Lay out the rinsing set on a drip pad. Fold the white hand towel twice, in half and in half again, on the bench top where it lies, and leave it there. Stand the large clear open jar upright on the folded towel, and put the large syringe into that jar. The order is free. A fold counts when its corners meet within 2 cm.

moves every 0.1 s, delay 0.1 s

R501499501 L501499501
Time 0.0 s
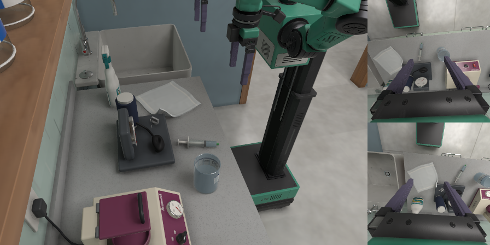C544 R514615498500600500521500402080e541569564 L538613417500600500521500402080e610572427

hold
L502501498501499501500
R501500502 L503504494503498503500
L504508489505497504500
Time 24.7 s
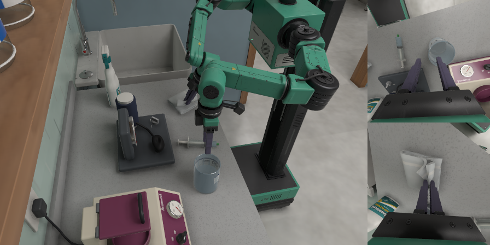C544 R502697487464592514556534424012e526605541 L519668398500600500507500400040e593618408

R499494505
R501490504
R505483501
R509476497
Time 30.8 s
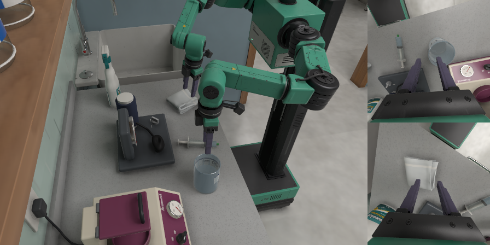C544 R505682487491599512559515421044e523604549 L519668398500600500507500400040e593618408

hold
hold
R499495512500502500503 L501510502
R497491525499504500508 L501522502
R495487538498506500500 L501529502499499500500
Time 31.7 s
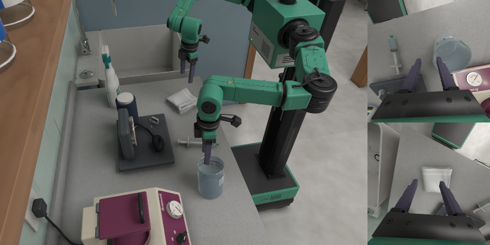C544 R502675507493599509549512414057e522598570 L519682398500600500508500400040e593621408

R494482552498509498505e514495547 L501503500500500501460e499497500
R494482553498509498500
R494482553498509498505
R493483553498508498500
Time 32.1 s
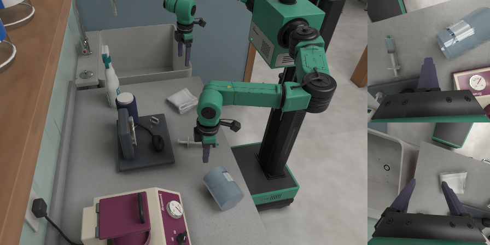C544 R499667528496600505538507408068e528595592 L519685398500600500508500400000e593621408

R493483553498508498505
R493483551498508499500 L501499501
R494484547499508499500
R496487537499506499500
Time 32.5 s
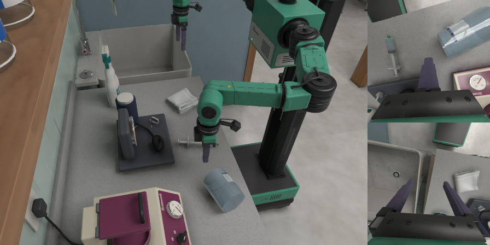C544 R495660550498600501527502404078e538599609 L519685399500600500508500400000e593621408

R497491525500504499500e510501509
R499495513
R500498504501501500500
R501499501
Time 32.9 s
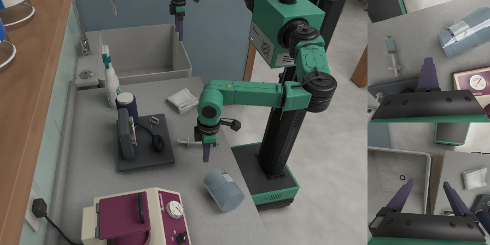C544 R494656562500600500521500402078e543601614 L519685399500600500508500400000e593621408

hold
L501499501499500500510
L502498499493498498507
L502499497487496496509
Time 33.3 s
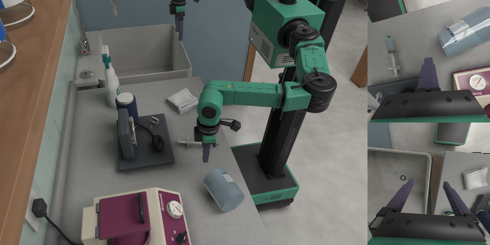C544 R494656562499600501521501402078e543601614 L519685399500600499508499400000e593621408

L502499497484495495500
L503498497483495495506
L503498496483495495500
L503497496483495495504
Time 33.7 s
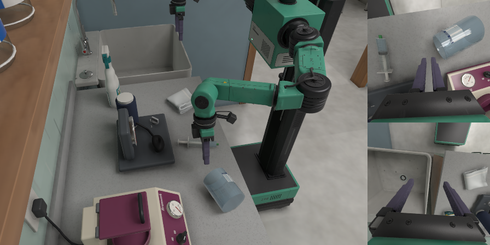C544 R494656562499600501521501402078e543601614 L519685397507597478514478403012e590622409

L503497496483494495500
L502497497483494495504
L502497497483495495500
L503497497483495495504
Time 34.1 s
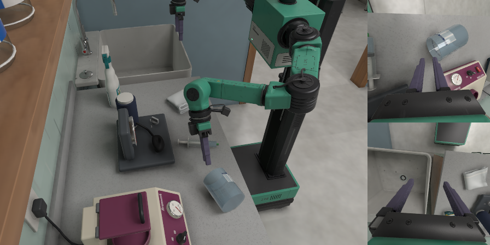C544 R494656562499600501521501402078e543601614 L520684395517588456519453413020e583624411

L504497497483495495500
L503496498483495495504
L503496498483495495500e479505511
L503496498483495495504e477500512
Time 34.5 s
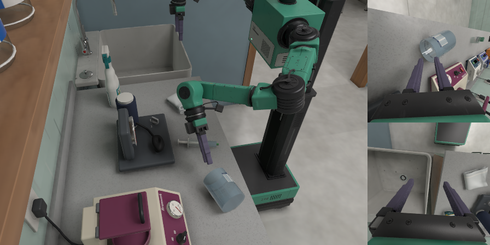C544 R494656562499600501521501402078e543601614 L521683394528573438520432429028e576627414

L503496498483495495500e475491513
L503495499483495495505e474486515
L503494499483495495500e471485519
L503494499484494495503e472489522
